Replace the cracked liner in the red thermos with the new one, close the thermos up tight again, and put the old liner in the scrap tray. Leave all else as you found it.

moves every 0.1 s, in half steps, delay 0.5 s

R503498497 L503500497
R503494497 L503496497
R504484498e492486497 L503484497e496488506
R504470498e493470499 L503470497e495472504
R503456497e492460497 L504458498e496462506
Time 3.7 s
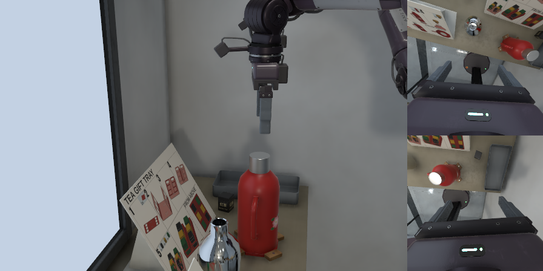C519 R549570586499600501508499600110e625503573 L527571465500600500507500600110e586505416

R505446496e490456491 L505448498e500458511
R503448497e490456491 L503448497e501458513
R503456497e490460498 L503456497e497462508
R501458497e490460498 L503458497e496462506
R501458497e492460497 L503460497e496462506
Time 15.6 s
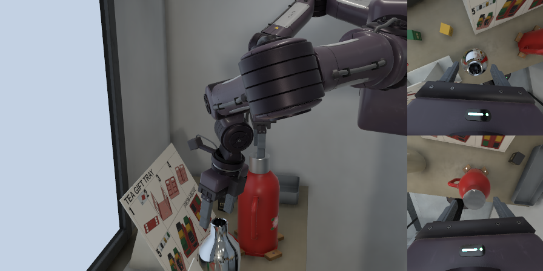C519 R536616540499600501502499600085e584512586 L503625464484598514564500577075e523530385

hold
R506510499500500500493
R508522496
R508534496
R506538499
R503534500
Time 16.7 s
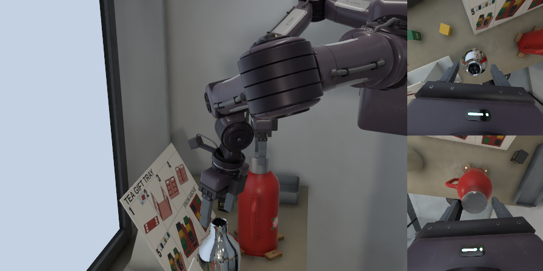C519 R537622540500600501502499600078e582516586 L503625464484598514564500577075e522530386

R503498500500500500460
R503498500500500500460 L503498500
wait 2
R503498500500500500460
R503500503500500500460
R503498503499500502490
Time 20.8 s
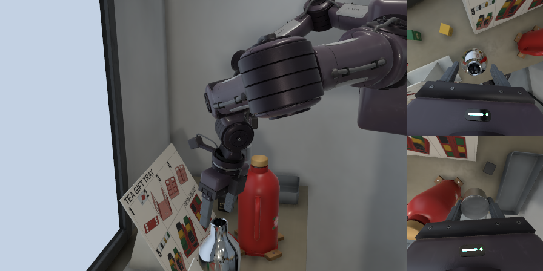C519 R528636578500600501507499600057e589525594 L503625464484598514564500577075e523530385

R504594495
R503570497
R503546497
R505530497
R504514498
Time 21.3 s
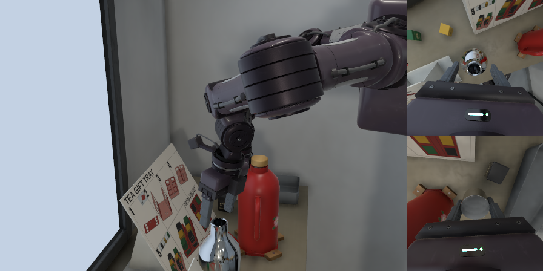C519 R527671580500600501508499600057e583550586 L503625464484598514564500577075e523530386

hold
R504504498
hold
R502498501
hold
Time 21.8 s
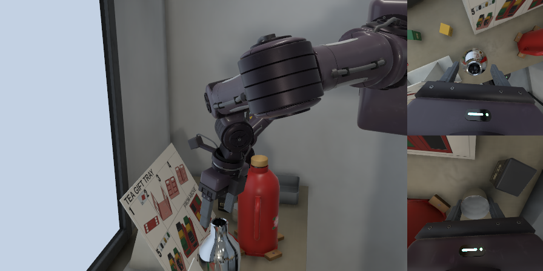C519 R527689579499600501508499600057e581565575 L503625464484598514564500577075e523530386

hold
hold
hold
hold
hold
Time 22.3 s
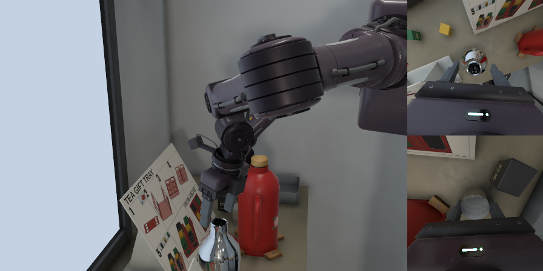C519 R527689579499600501508499600057e581565575 L503625464484598514564500577075e522530386

hold
R503498500500500500519
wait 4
R504498501
hold
R507488498
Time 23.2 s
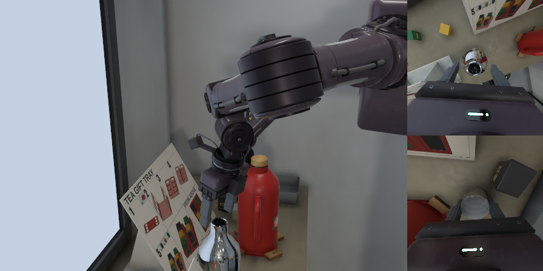C519 R527689579500600502508499600057e581565575 L503625464484598514564500577075e523530386

R511470493e508486525
R509442495
R507412498
R503388503
R502378504
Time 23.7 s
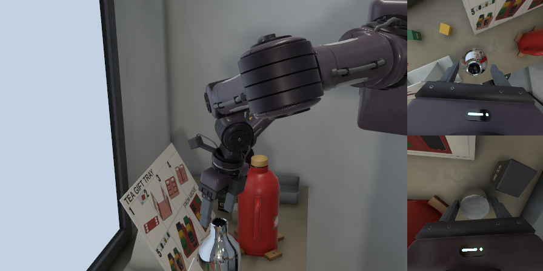C519 R527689579500600501508499600076e581565575 L503625464484598514564500577075e523530386

R502376504e515426535
R500378503e514428527
R500376500e512430520
R500374500e515430513
R503380490e511430509
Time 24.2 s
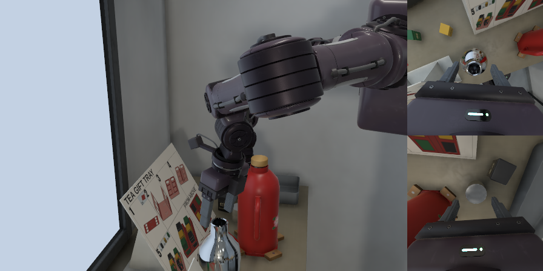C519 R528671579499600502508498600076e586553588 L503625464484598514564500577075e523530386

R510392472e507442504
R518416443e503456497
R528444415e492466488
R530466393e478480482
R529482382e463476470
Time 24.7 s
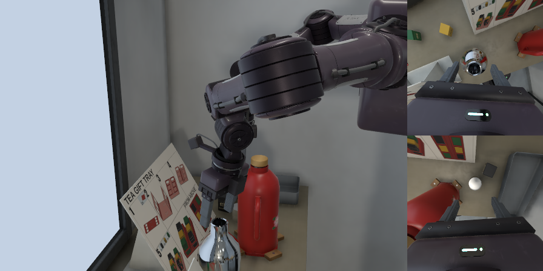C519 R527636579499600502508498600076e592532596 L503625464484598514564500577075e523530385

R526496392e458480463
R520500416
R514506445
R509518474
R506518492
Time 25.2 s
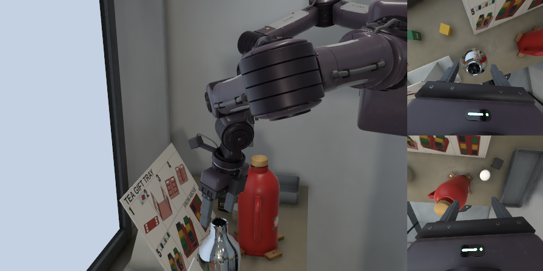C519 R532616561499600502508498600076e592520596 L503624464484598514564500577075e523530385

R504508498
hold
hold
hold
R504502501500500500492
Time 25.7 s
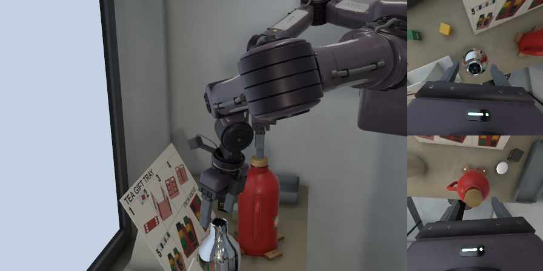C519 R536618541500600502508498600076e584519589 L503625464484598514564500577075e522530386

R504512501
R504524498
R504526498
R504522498
R504512498500500500476
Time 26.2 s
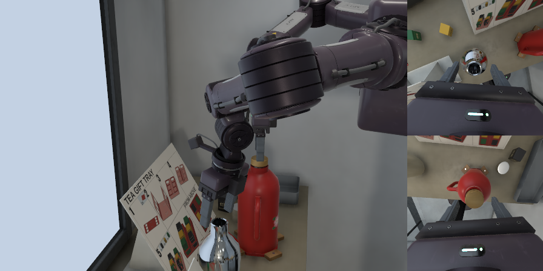C519 R536619540499600502508499600076e584520589 L503625464484598514564500577075e523530386

hold
hold
R503496503
R503482503
R504464501
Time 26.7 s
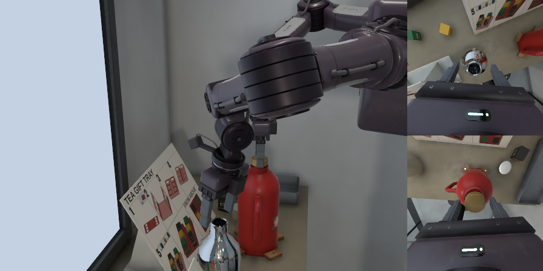C519 R537624540500600502508499600068e583523588 L503625464484598514564500577075e523530386

R505454504e511470506
R507454511e512468504
R510470532
R514490558
R517498586
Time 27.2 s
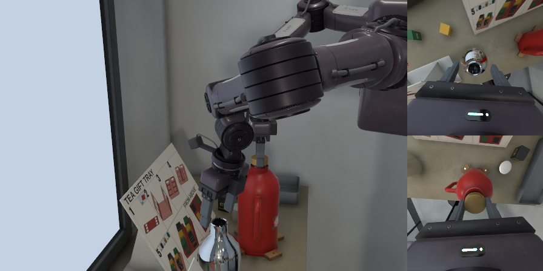C519 R537623540500600502508498600047e583523588 L503625464484598514564500577075e523530386

R516498606
R519498616e562496538
R522500616e560494531
R521512607e554500526
R520528596
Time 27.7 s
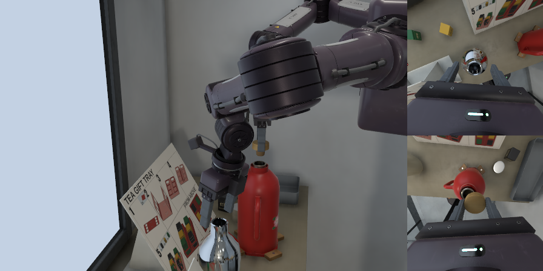C519 R538615547500600502508498600047e589517593 L503625464484598514564500577075e522530386

R515552574
R509574552
R505596532
R502610517e471554494
R503614503e462554487
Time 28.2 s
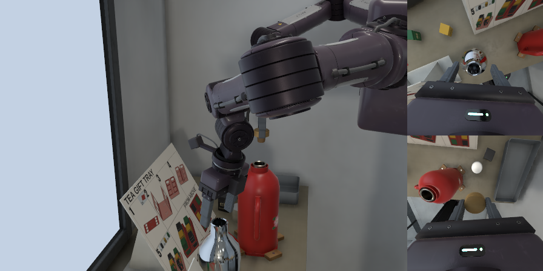C519 R543616577500600501508499600047e606517602 L503625464484598513564500577075e523531386

R504612498
R502614494e476580483
R501616493
R501612493
R498600496
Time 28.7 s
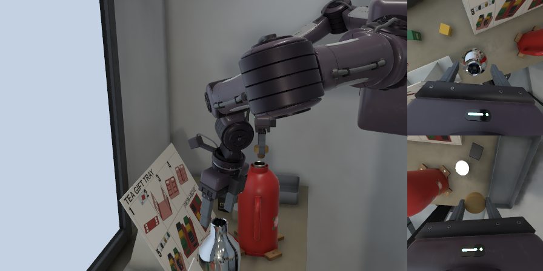C519 R545638591500600501508499600047e606528604 L503624464484598514564500577075e523530386

R500582497
R500560497
R501540498
R504528501
R504516501
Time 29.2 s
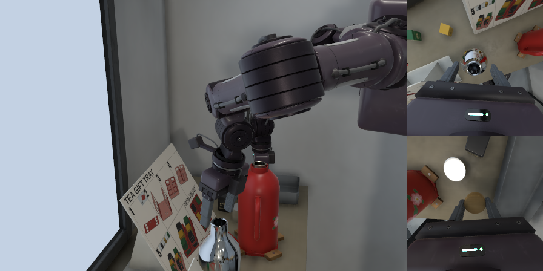C519 R545670590500600501508498600047e598548598 L503624464484598514564500577075e523530385

hold
hold
hold
hold
hold
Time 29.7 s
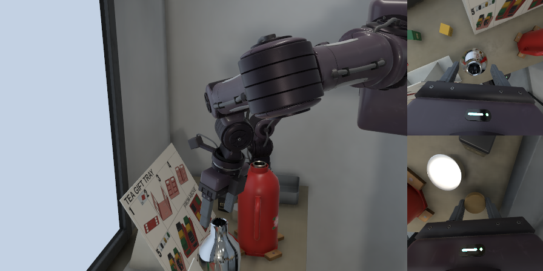C519 R545686590500600502508498600047e594560591 L503624464484598514564500577075e523530386

hold
hold
R503498500500500500523
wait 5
R503488500
R503470500e500476510
R503446500e506460521
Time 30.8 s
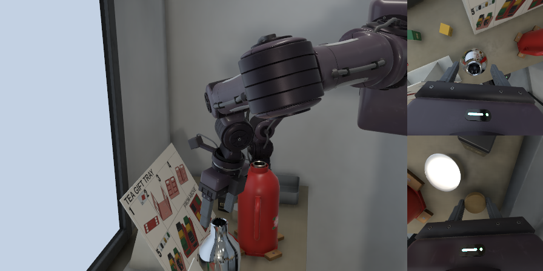C519 R545687590500600502508498600057e594560591 L503625464484598514564500577075e523530386

R503422500e517446530
R504400501e522436533
R503386503e526430532
R503380503e527432527
R506376502e531430522
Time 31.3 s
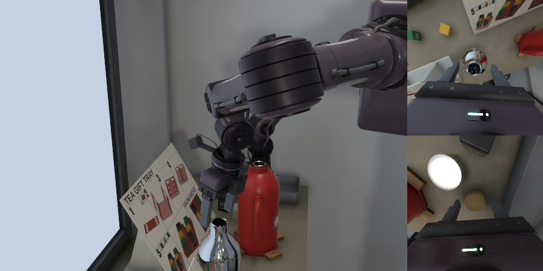C519 R545684590500600502508498600070e595558593 L503625464484598514564500577075e523530386

R505374497e529436518
R499374492e522440511
R495386481498502499500e513446503
R490398461498506499500
R488420436500512497500
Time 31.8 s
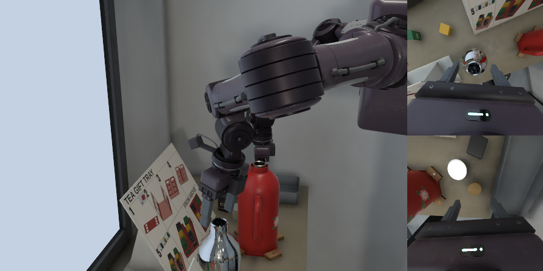C519 R545657590499600502508498600070e602540602 L503625464484598513564500577075e523530386

R487442409500518500500
R486470388500520500500
R486492378500522500500e430504466
R488504376498522499500e425508459
R487504386498520499500e429506455
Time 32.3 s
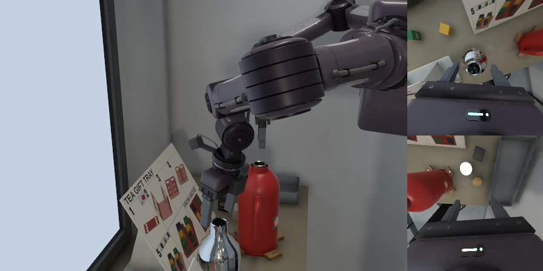C519 R544625586499600501510499599070e609524605 L503625464484598513564500577075e523531385

R491506407500516500500e437492451
R493510432499514502500e453492459
R499524460
R501544486500504500500
R503552497
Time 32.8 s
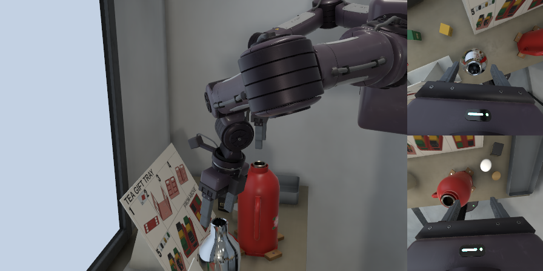C519 R539617556500600502529498596070e595523597 L503624464484598514564500577075e522530386

R504544501e493534496
R503526503e499524502
R503510500
hold
hold
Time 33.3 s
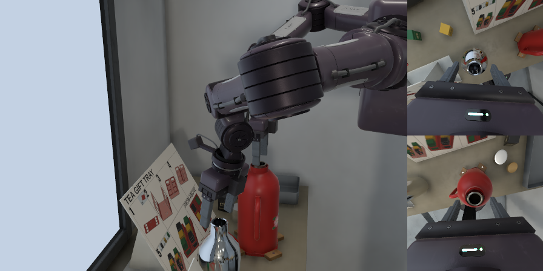C519 R537624540500600502539498592070e583524589 L503624464484598514564500577075e522530386

hold
R503498503
hold
hold
R502496501
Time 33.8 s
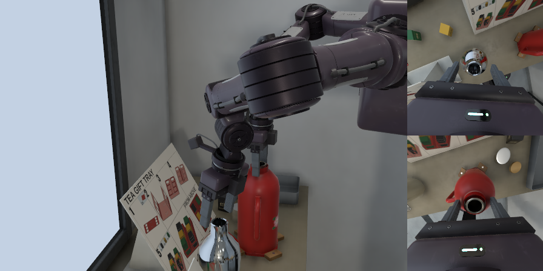C519 R537630540500600502539498592070e582529588 L503625464484598514564500577075e523530386

R502492501499500502460
R502494501499500502460
R502498501500500500460
hold
R504500501500500500460
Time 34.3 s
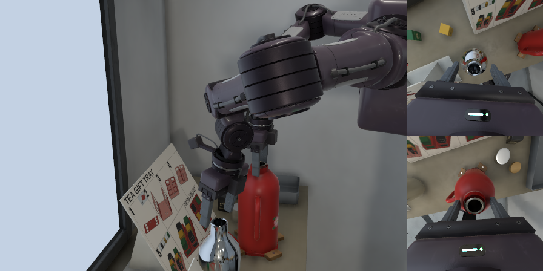C519 R537630540500600502539498592070e582529588 L503625464484598514564500577075e522530386

R504500501500500500490
R503498503500496500490
R503498503500484500490
R503498503500468500500
R503498503500446500500
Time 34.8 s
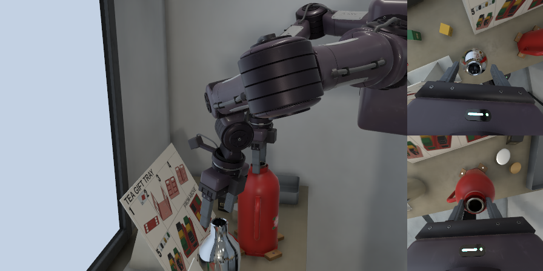C519 R536629540500600502539498592050e582529588 L503625464484598514564500577075e523530386

R504498501500428500500
R506496502500410500500e492472488
R506496502500396500500
R504496501500394500500
R504496501501394498500e490466484
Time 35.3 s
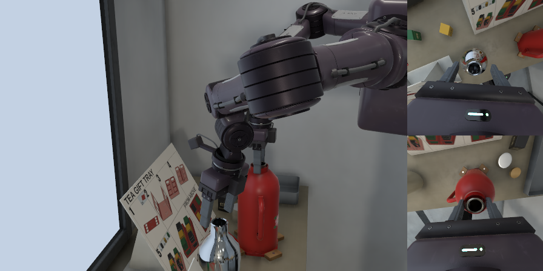C519 R536629540500600501524499597050e582528588 L503625464484598514564500577075e522530386

R504496501501392498500
R506494502501392498500
R506494502503394500500e491468480
R504494501503392500500
R503494503503392500500e487466471
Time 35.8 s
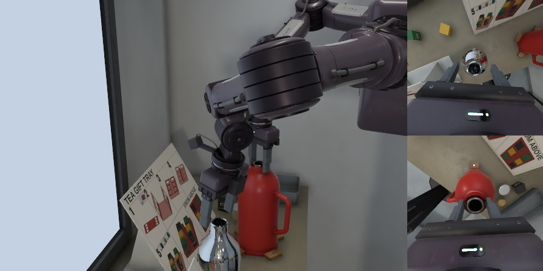C519 R536629539498600500438499579050e581522587 L503625464484598514564500577075e522530386

R503494503503394500500
R502494501503394500500e495486488
R502494501503392500500e495500493
R503494503502392501500e497498495
R503496503502394501500e498500499
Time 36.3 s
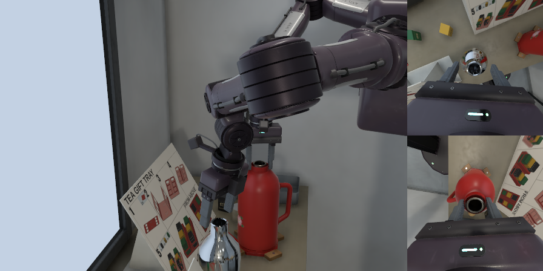C519 R537629539498600498401498487050e580514582 L503625464484598514564500577075e522530386

R503496503502394501500e497500495
R503496503502392501500e497500495
R503496503502392501500e498502499
R503496500502392501500e498500499
R503496500502392501500e497502497
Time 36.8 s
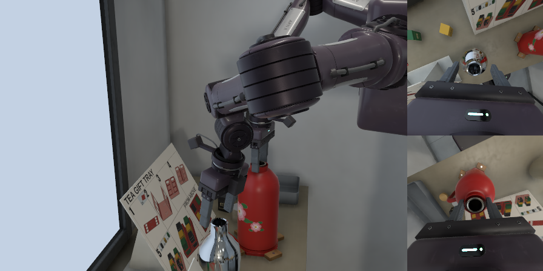C519 R538629539500600498460498408050e579510580 L503624464484598514564500577075e522530386

R503496500502394501500
R503494503500394500500e498496496
R503494503500392500500e500500500
R503496503500392500500e498500499
R503496500500392500500
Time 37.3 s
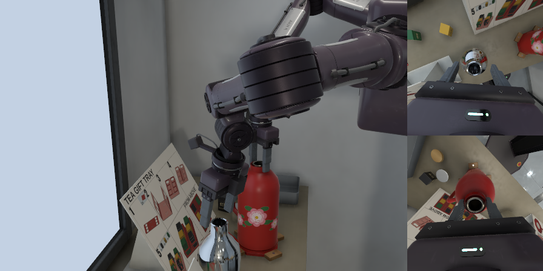C519 R538629540502600499558498419050e579510580 L503625464484598514564500577075e523530386

R503496500500394500500
R504496501500400500500
R504496501500438500500
R504496501500480500500
hold
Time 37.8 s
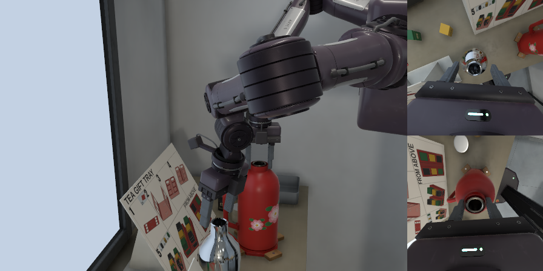C519 R537628540502600501600498508050e578509579 L503624464484598514564500577075e522530386

R504496501500500500500
R504496501500500500514
R504496501500500500511
hold
hold
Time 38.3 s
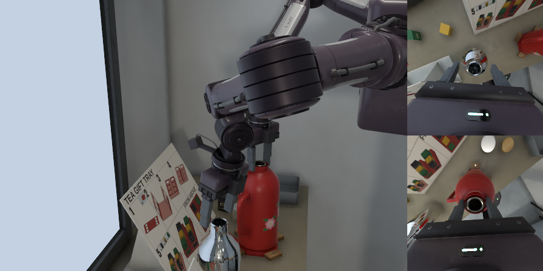C519 R537628540501600501579499561050e577504574 L503625464484598514564500577075e522530386

hold
hold
R503500500500506500500
R503500500500542500500
R502500501500582500500
R503500503500598500500
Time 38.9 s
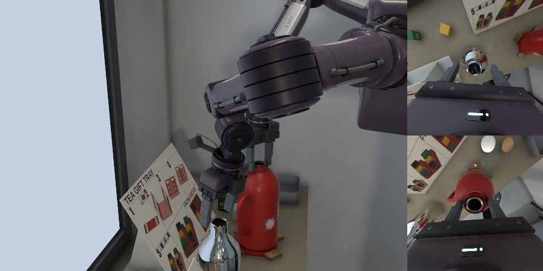C519 R537628540501600501579499561061e577504575 L503625464484598514564500577075e522530386

R503498503500600500500
R504498501500600500500
R504498501500602500500
R503498500500602500500
R501500498502600501500e501524508
